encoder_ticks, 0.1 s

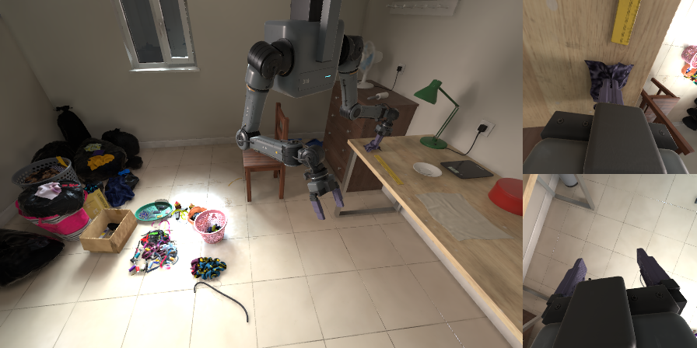R joints -16 8 0 122 -16 -71 21, 445 -249 1013, 57 0 -82, 0 -100 0, 94. L joints 2 14 83 69 -52 -96 -63, 133 639 857, -10 -17 -98, -52 -83 20, 2. Torso joints 608. Base. Camera 762 -790 1607, -65 47 -60, 59 81 0
1863,2136,2052,3441,1862,1244,2289,94,2071,2207,2995,2839,1454,951,1332,2,608,0,0,2048

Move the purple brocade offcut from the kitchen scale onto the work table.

1863,2136,2052,3442,1863,1244,2289,94,2061,2211,2979,2833,1462,975,1339,1,608,0,0,2048
